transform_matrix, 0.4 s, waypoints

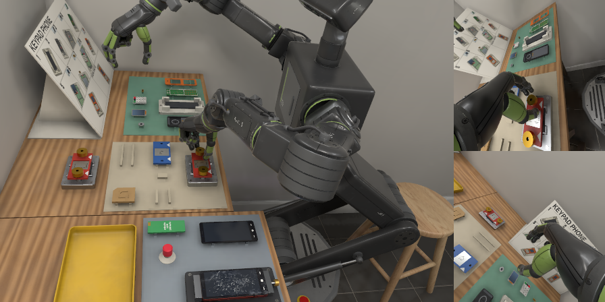R 531 0 221, 0 0 -100, 94 35 0, 62, tips 15 8 124, 24 85 125, 7 85 125, -10 41 66, -21 39 60. L 337 126 45, 0 0 -100, -57 82 0, 37, tips 15 -21 124, 23 -73 126, 7 -73 126, -10 -40 66, -21 -39 59. Camera 374 932 656, -11 -79 -60, -99 4 12
right matrix: -0.347 0.938 0.000 0.531 0.938 0.347 0.000 0.000 0.000 -0.001 -1.000 0.221; gripper: 0.062; thumb: 0.015 0.008 0.124; index: 0.024 0.085 0.125; middle: 0.007 0.085 0.125; ring: -0.010 0.041 0.066; little: -0.021 0.039 0.060
left matrix: -0.819 -0.574 -0.003 0.337 -0.574 0.819 0.003 0.126 0.001 0.005 -1.000 0.045; gripper: 0.037; thumb: 0.015 -0.021 0.124; index: 0.023 -0.073 0.126; middle: 0.007 -0.073 0.126; ring: -0.010 -0.040 0.066; little: -0.021 -0.039 0.059

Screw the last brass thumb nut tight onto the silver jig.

right matrix: -0.347 0.938 0.000 0.531 0.938 0.347 -0.001 -0.001 -0.001 0.000 -1.000 0.221; gripper: 0.063; middle: 0.007 0.086 0.125; little: -0.021 0.039 0.059
left matrix: -0.820 -0.573 -0.005 0.337 -0.573 0.820 0.004 0.126 0.002 0.007 -1.000 0.044; gripper: 0.026; thumb: 0.015 -0.026 0.124; index: 0.023 -0.067 0.126; middle: 0.007 -0.067 0.126
